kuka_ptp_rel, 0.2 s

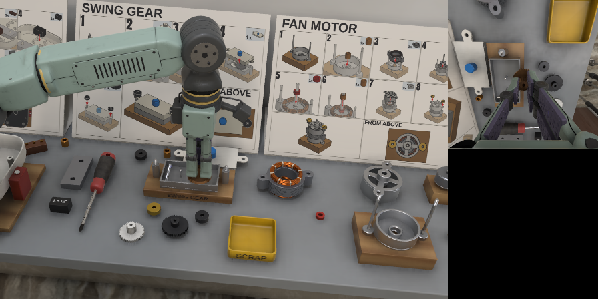R joints 4 102 82 81 80 99 13, 628 -414 95, 1 0 -100, -98 18 -1, 13. Torso joints 578. Camera -65 -363 686, 78 -11 -62, -10 -99 5

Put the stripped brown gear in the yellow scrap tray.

PTP_REL {A1 3.75, A2 -0.16, A3 -0.37, A4 1.14, A5 0.02, A6 0.15, A7 -4.93}
GRIP(8.2)
